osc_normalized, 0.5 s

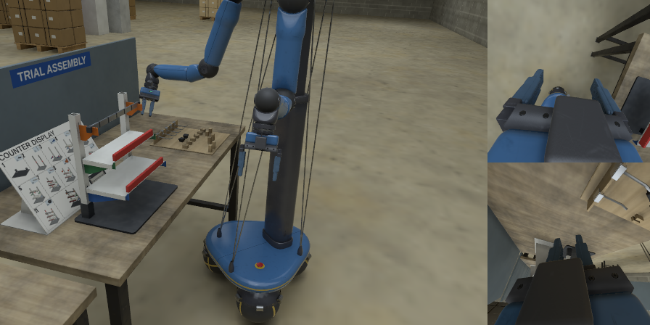R 416 -471 908, 35 41 -84, -93 27 -25, 28. L 378 513 1008, 24 25 -94, 77 -64 3, 94. Base. Camera 963 1387 1537, -47 -77 -42, -86 50 4

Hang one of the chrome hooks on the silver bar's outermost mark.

[-0.269, -0.075, -0.233, 0.246, 0.111, -0.506, 0.41, 0.000, 0.000, 0.000, 0.000, 0.000, 0.000, -1.00, 0.000, 0.000, 0.000]
